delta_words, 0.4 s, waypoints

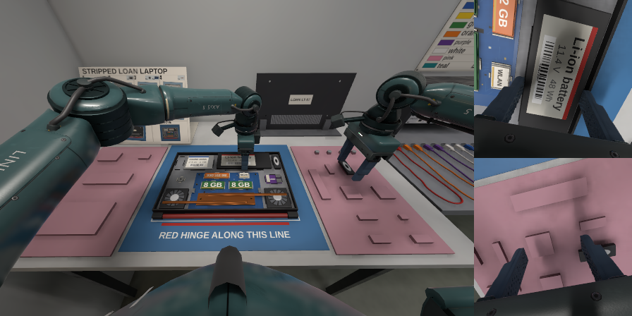R 319 312 320, 0 100 0, -1 0 100, 69. L 25 367 418, 0 100 8, 0 -8 100, 71. Base. Head -2 41. Camera 402, 0 66 75, 100 0 0

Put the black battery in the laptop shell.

R right 0 L down 3 close 10 B500500500
